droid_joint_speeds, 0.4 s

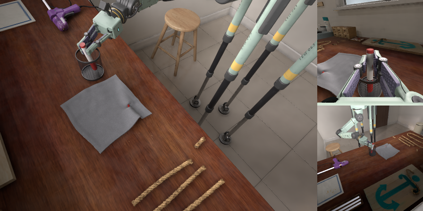R joints 49 64 -90 125 -119 25 7, 680 334 871, 34 93 -17, 94 -34 0, 16. Torso joints 576. Camera 409 791 1312, 0 -54 -84, -98 -16 10

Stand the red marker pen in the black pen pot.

[0.01, -0.01, -0.03, -0.01, 0.00, -0.02, -0.02, 0.92, 0.000]
